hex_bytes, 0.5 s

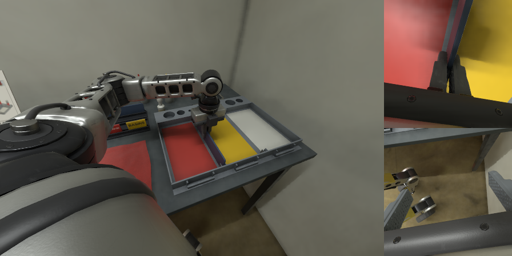R 354 185 53, -25 84 49, 89 0 45, 110. L 55 364 368, 0 100 0, 94 0 34, 5. Base. Head 42 42. Camera 1231, 0 67 74, 100 0 0

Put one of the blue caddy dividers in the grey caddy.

80080080080080080000080280687D800800800FE2800800800800800
